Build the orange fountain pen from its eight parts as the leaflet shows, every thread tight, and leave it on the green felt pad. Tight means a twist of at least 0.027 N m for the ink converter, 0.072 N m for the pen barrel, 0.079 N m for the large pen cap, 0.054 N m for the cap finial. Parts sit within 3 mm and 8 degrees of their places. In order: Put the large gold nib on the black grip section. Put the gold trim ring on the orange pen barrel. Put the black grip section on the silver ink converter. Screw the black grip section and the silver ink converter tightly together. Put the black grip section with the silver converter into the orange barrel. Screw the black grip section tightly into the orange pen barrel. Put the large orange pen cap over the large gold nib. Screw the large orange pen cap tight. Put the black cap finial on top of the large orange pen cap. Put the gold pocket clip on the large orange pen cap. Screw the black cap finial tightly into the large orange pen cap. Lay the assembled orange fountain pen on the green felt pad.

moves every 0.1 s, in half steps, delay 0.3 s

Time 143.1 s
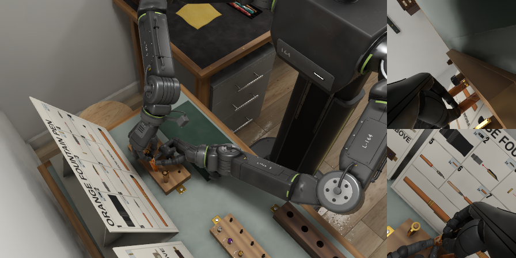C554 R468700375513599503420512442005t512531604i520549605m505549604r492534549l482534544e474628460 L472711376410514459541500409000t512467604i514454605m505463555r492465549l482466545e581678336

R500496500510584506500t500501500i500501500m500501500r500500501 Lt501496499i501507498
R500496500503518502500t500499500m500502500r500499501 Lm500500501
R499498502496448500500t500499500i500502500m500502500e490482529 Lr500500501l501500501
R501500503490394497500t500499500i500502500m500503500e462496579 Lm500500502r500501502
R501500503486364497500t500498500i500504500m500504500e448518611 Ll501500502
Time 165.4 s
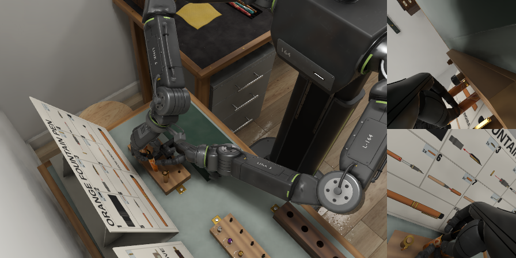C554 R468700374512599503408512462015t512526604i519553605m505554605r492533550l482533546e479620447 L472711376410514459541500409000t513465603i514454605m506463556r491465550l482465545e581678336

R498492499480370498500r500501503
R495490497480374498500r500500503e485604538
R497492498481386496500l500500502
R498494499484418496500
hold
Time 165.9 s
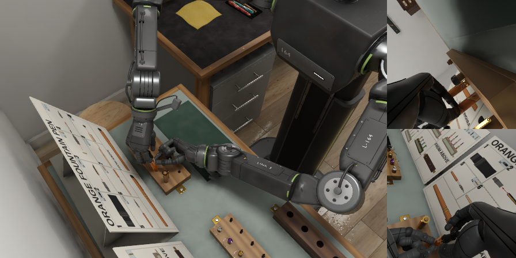C554 R468699374511599505477507403022t512522604i520556605m505557605r492534554l482533548e474627464 L472711376410514459541500409000t513465603i514454605m506463556r491465550l482465545e581678336

hold
L497500494
hold
hold
R497500501501500498500
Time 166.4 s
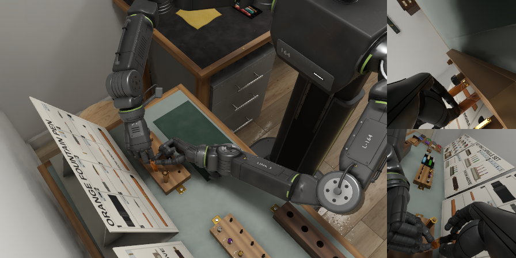C554 R468698374511599502520500402022t512522605i520556606m505557605r492533555l482533550e473640466 L472711376410514459541500409000t513465603i514454605m506463556r491465550l482465545e581678336

R495502501500500496500t500504500i500496500m500498500 L494498494
R496502500500502496500t500506500i500494500m500495500
Ri500494500
R500500500501504498500t500505500i500494500m500495500
R500500500500504500500t500505500m500495500
R500498500500506500500t500501500i500498500m500497500
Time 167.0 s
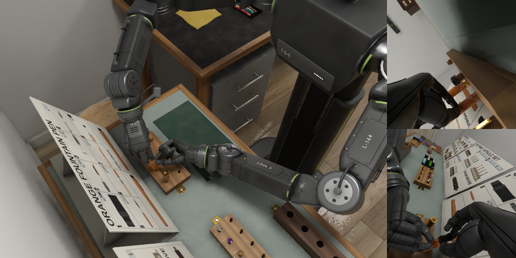C554 R467698374512599502520499402017t512525605i520553606m505555605r492533555l482533550e473641466 L472711376410514459541500409000t513465603i514454605m506463556r491465550l482465545e581678336

R500500500502510501500t501507498i499496499m500498499r500501499l500500499
R500500500506534501500t501513495i498493497m500497498r500500498l500500498e498468503
R503500499509562500500t502515494i498492496m500496497r500500497l501500498
R503498499511586501500t502514494i498492496l501500498
R503498499511596501500t503515494i498491496m500496498r500500498l501500498
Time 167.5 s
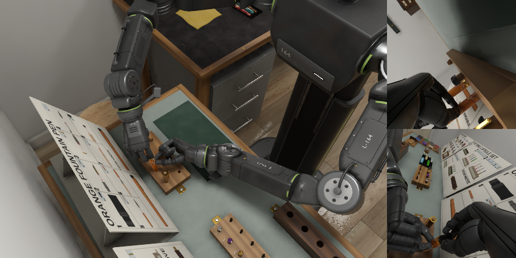C554 R467698374513599502517499401008t512529605i520549606m505549605r492533555l482533550e473641467 L472711376410514459541500409000t513465603i514454605m506463556r491465550l482465545e581678336

R501498498512600502500r500500498
R501498498511598501500r500500498l500500498e511444465
R499498497508574502500r500500498l500500498
Rr500500498
hold
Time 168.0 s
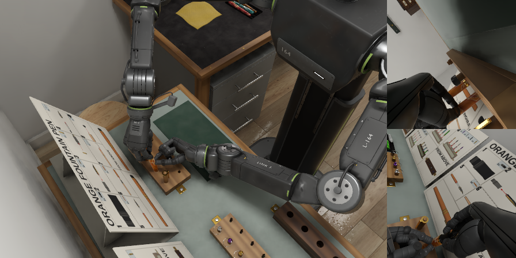C554 R467699375513599503467507406004t511531604i520548605m505548604r492533552l483533547e473629466 L472711376410514459541500409000t513466603i514454605m506463556r491465550l482465545e581678336

Rt504515494r499501498l500501498
hold
hold
R498498499500504500500t503512496i499494498m500497499
R500498500500500500500t501504499i500498500m500499500
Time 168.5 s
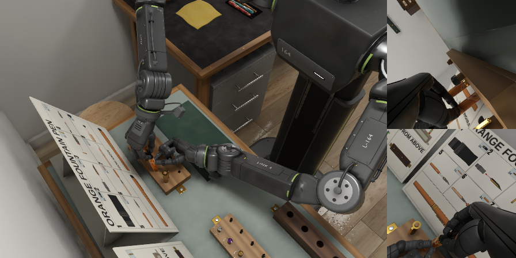C554 R467699375513599502439509421004t511531604i520548605m505547604r492533549l482534545e474625462 L472711376410514459541500409000t513466603i514454605m506463556r491465550l482465545e581678336

R500498500497472498500t500499500i500501500m500501500l500500501
R501500498492438498500t500499500i500501500m500502500r500500501
R500500500489412499500t500498500i500502500m500502500
R500500500485398498500t502502500i499498500m500501501r500500507l500498506
R498498499485392498500t502510498i499495499m500497500r500500505l501499505
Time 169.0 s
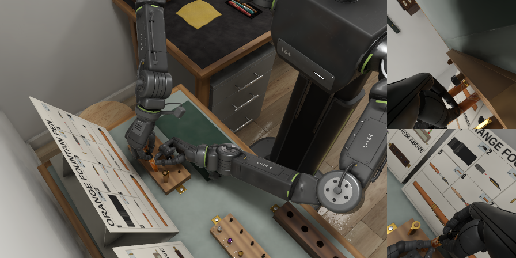C554 R467698375513599502440509420006t511529604i520548605m505548604r491534548l482534544e474625463 L472711376410514459541500409000t513466603i514454605m506463556r491465550l482465545e581678336

R498498499483396497500t503516495i498491497m500494498r500501502l500500501
R500498500487422499500t502518493i498491496m499493496r500500498l501500498
R501500498489456499500i498490496m499493497r500500498l501500498
Rr500500498l500500498
R501498498498498499500t500516494r500500498l500500498
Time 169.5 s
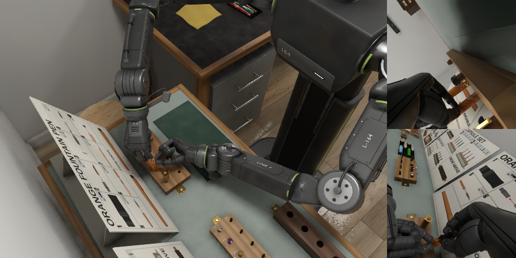C554 R467699375513599503500504400005t513530604i520548605m505548604r491534553l482533548e473636467 L472711376410514459541500409000t513466603i514454605m506463556r491465550l482465545e581678336

Rr500500498
R501500498502510501500i498491497r500501498l500501498
R501500498506534501500e499468502 Le496502502
R499500497511562501500t499514495i498493498m500496498r500501498
R498500499512586502500t499513495l500501499 L497500494
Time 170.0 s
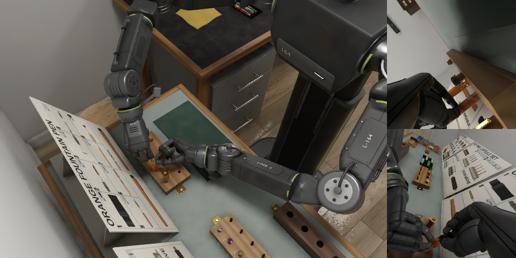C554 R467699375513599501518499402004t513531604i520548605m504547604r492534550l482533545e473640466 L472711376410514459541500409000t513466603i514454605m506463556r491465550l482465545e581678336

R500500500513596501500t500514495i498493497r500501498
R500500500512600502500t502516494i498491496m501496498e513420468 L495500493
R498498499511598501500m500495498
R499498497508574502500t503516494
R499498497503544502500m500494497
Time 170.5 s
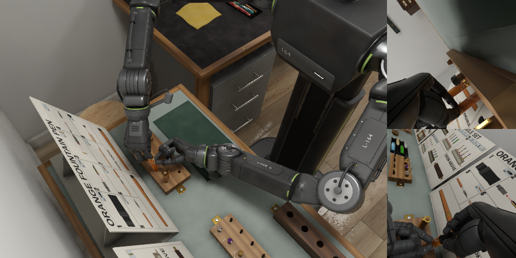C554 R467699375513599503479505402004t510531604i520548605m504547604r492535548l482535543e473630466 L472711376410514459541500409000t513466603i514454605m506463556r491465550l482465545e581678336

Rt504517494
hold
hold
hold
R499498497500504500500t504513495i499494498m500496498
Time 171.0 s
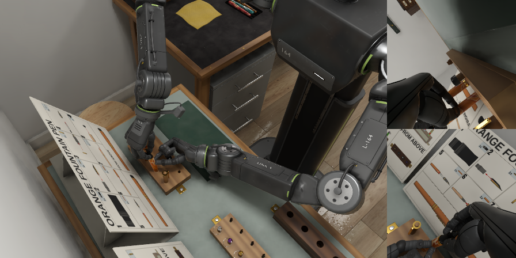C554 R467699375513599502439509421004t509531604i520547605m505547604r492536547l482535543e475622461 L472711376410514459541500409000t513465603i514454605m506463556r491465550l482465545e581678336

R500498500500500500500t501504499i500498500m500499500
R500500500497472498500t500499500i500501500m500501500
R500500500492438498500t500499500i500502500
R500502500489410499500t500498500m500502500
R498500499485396498500t503504499i499498499m500500501r500498509l500498507
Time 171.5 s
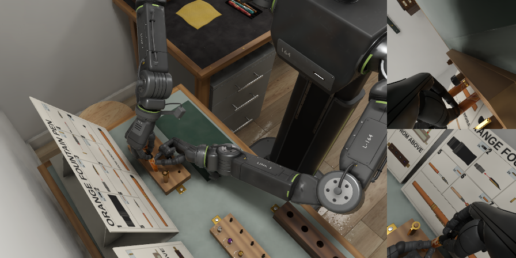C554 R467698375513599502438509422005t509530604i520547605m505547605r492536547l482535543e475622461 L472711376410514459541500409000t513465603i514454605m506463556r491465550l482465545e581678336

R498500499485392498500t504511497i499494498m500497499r500498507l501498506
R499498497483396497500t504517494i498491497m500493497r500499503l500499503
R501498498486424497500t503518493i498490497m500492496r500500498l500500498
Rm499494497l500500498
Rm499494497r500500498l501501498 L497498494
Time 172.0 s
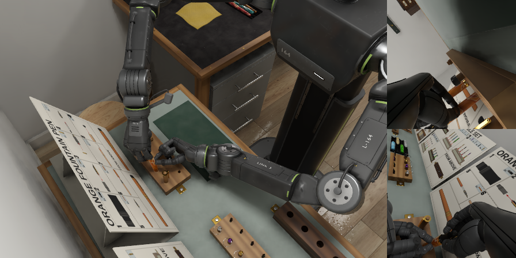C554 R467699375512599504493505400006t512530604i520549605m505548605r492534553l482533548e473631466 L472711376410514459541500409000t513465603i514454605m506463556r491465550l482465545e581678336

R503498499497496501500t501514495i498491497m499495498r500500498l501501498e499496497
R501500498500502500500t501511496i499492497m500497499r500500498
R500500500502510501500t500511496r500500498l500500498
R500500500506534501500m500498499r500501498
R500498500509562500500i498493497l500501499
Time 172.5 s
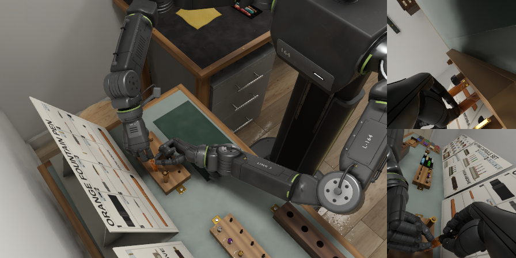C554 R467699374513599502518499402004t511531604i520549606m505546604r492534550l483534545e473639466 L472711376410514459541500409000t513466603i514454605m506463556r491465550l482465545e581678336

R503498499511586501500t501512496
R503498499512596502500t502514496i498492497m500497499r500501499
R503498499512600502500t503515494i498491496m500496498e512430470 L495500493
R501498498511598501500t504516494
R499498497506574501500t504514495i497491497r499501499
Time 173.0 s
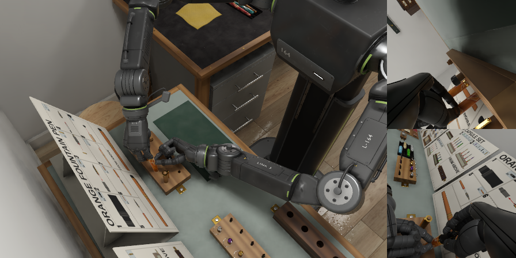C554 R467699375513599503486504401003t509531604i520548605m504546604r492535548l482535543e473632466 L472711376410514459541500409000t513465603i514454605m506463556r491465550l482465545e581678336

Rt505513496
R498498499502520501500
R498498499
Rt506512496i499493497m500498499
Rt506509497i499494498m501499500 Lt502497499
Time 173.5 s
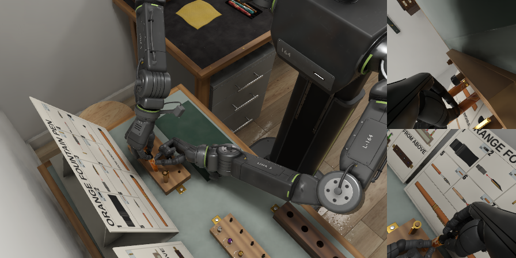C554 R467699375513599501440509421002t508532604i520547605m505546604r491536547l482535543e475623462 L472711376410514459541500409000t513465603i514454605m506463556r491465550l482465545e581678336

Rt505506498i499496499
R501498498500502500500t501502500i499499500m500499500
R501500498500500500500t499500500i499500500m499500500
R501500498497472498500t499500500i499501500m499501500
R502502501494438499500t500499499i500502499m500502499
R500500500489410499500t500498499i500503499m500503499
R500500500485398498500t505502500i500497500m501500501r500498506l500498505
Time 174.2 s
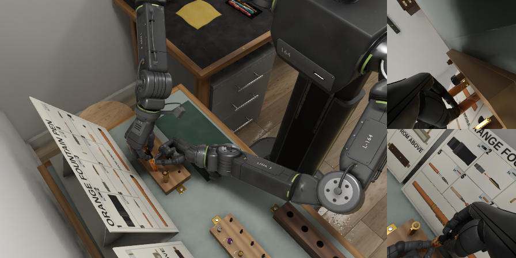C554 R467698374513599502438509422005t508530604i520548606m505547605r491536547l482535543e475622461 L472711376410514459541500409000t513465603i514454605m506463556r491465550l482465545e581678336

R498500499482392499500t505506499i499496499m501499500r500498508l500498507
R498498499482396499500t505513497i499493498m500495499r500499505l500499504
R500500500485422498500t504519493i498491496m499493496r500500499l500501499
R500498500t502518493l501500498 Ll500501500
R501500498496482500500l501501498
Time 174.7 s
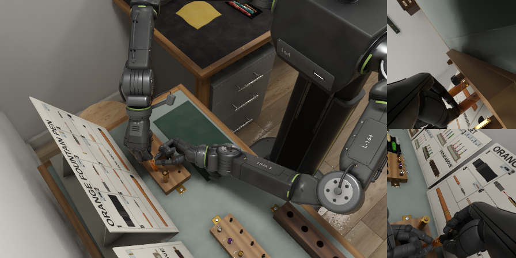C554 R467699375513599503485505401007t510530604i520549606m505549605r491534551l482533547e473631466 L472711376410514459541500409000t513465603i514454605m506463556r491465550l482465545e581678336

R501498498500498500500t501516494i498490497m500496499r500500498l500501498 L496498495
Ri498489496m501497499r500501498l500500498
R501500498502510501500r500501498l500500498
R501500498504534500500e501466503
R503500499509562500500t501514494i498490496m500498499r500501498l500501498
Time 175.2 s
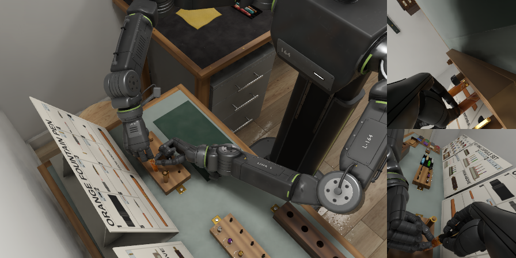C554 R467699375513599502518499402003t511532604i520550605m504545603r491534550l482534546e473639466 L472711376410514459541500409000t513466603i514454605m506463556r491465550l482466545e581678336

R502500501511586501500
R502500501513596501500t501513495i498491497e510418483
R502498501513600501500t503514495e510436474
R501498498511598501500t504514495i497491497m500496499 L495500493
R499498497508574502500t505514495i497490496m500495498
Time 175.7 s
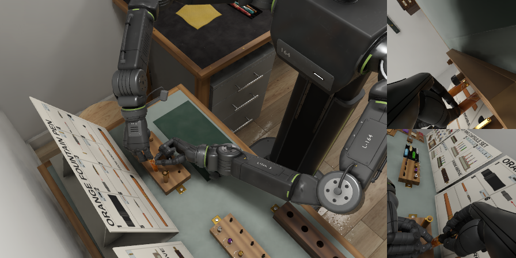C554 R467699374513599502492503400002t509533603i521549605m505546604r491536548l482535543e473632466 L472711376410514459541500409000t513466603i514454605m506463556r491465550l482466545e581678336

Rt506513495
Rt506512496i498492497m500496498
Rt506511497m500497499
R500498500500502500500t506509497m500499500
Rt506506498i499495498m500502501
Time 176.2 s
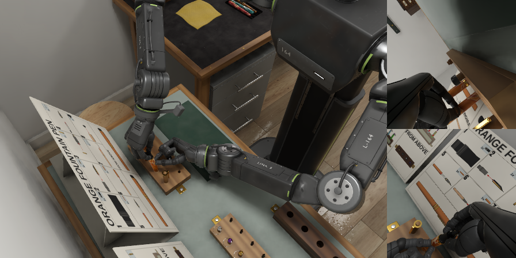C554 R467699375513599502441510420001t507534603i520549605m505546604r491536547l482535543e474623462 L472711376410514459541500409000t513466603i514454605m506463556r491465550l482466545e581678336

Rt506505499i499496499
Rt504504499i499497499
R501500498t501502500i500498500m500499500
Rt499500500i500500499
Rt499499500i500501500m500500499
Rt500499500i500502500m500502500
Rt501498500i500503500m500503500
Rt501494500i500505500m500507501r500499501l500500501
Rt504490500i500506500m500509501r500499504
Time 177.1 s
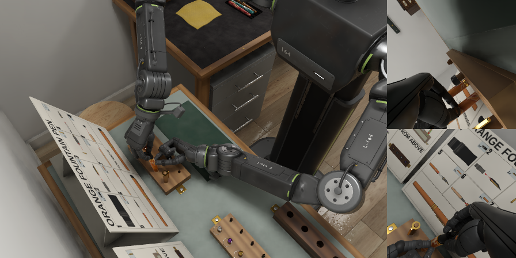C554 R467698374513599502439510422004t507531604i520550605m505546604r491536547l482535543e475623461 L472711376410514459541500409000t513466603i514454605m506463556r491465550l482466545e581678336

Rt504492500r500499503l500498504
Rm500505500r500499506l500499503
Rt502499500m500502500l501499505
hold
Rr500500502l501499502
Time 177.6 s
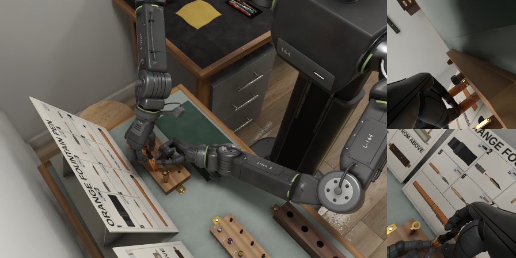C554 R467699374513599502439510422020t510523604i520556606m505555605r492535550l481534544e475623461 L472711376410514459541500409000t513466603i514454605m506463556r491465550l482466545e581678336

Rl500500501
R501500498500496500500l500500501
R503504499497468501500l500500501
R505506499495436501500
R504508500490412501500
R503510499488400500500
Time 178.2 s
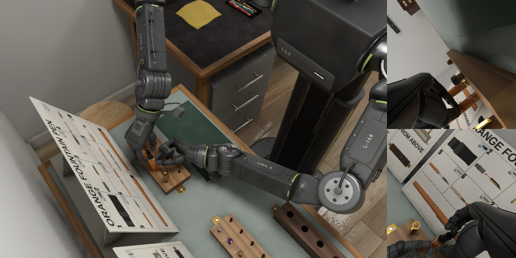C554 R467699374513599502439510421023t512522604i520557606m505557605r492534555l482533549e475623461 L472711376410514459541500409000t513466603i514454605m506463556r491465550l482466545e581678336

R500510500487396499500
R500508500485398498500
R502506501488424498500
R502504501490454497500
hold
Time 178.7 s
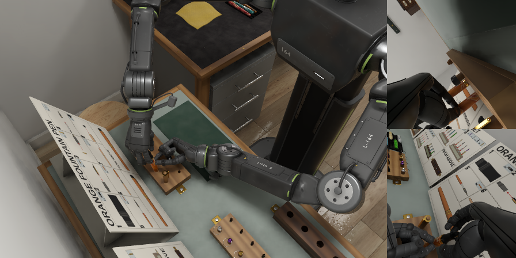C554 R468700374511599504486506401023t512522604i520557606m505557605r492534555l482533550e473631465 L472711376410514459541500409000t513466603i514454605m506463556r491465550l482466545e581678336

hold
hold
hold
R501498498500502500500t501502501i499496500m500498501
Rt501504501i499494500m500496501
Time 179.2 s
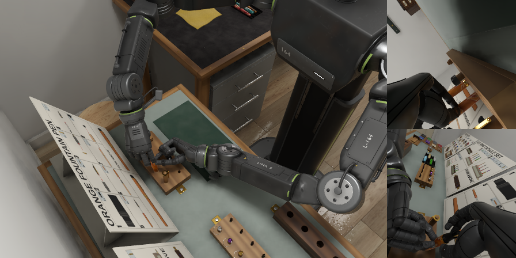C554 R468701375512599502520500402023t512522604i520557606m505557605r492534555l482533550e473640465 L472711376410514459541500409000t513466603i514454605m506463556r491465550l482466545e581678336

R501498498500504500500i500494500m500495500
R500500500500504500500t500506500i500494500m500494500
R500500500500504500500t500506500i500495500m500494500
R500500500500508500500t500505499i500497499m500497499
R501500498504532500500t501510497i499495498m500495497r500500499l500500499e499468502 Le497500501
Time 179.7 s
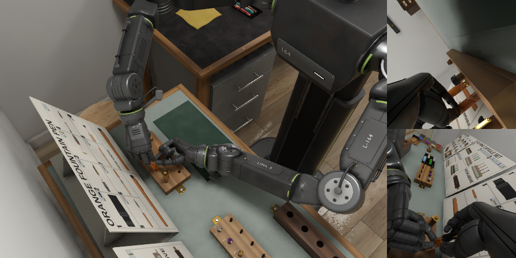C554 R468701374512599502519500402015t513525605i520552606m505553606r492534555l482533550e473640466 L472711376410514459541500409000t513466603i514454605m506463556r491465550l482466545e581678336

R501500498509558500500t501513495i499494497m500494496r500500497l500500498
R501500498511580501500t501515495i499494498m500493497l501500498 Lt500497499
R501498498511588501500t502515495i499494498m499492497l501500498e508424482
R501498498511592501500t502516494i498494498m499491496r500500498l501500498e508440477
R501498498508590502500m499490495r500500498
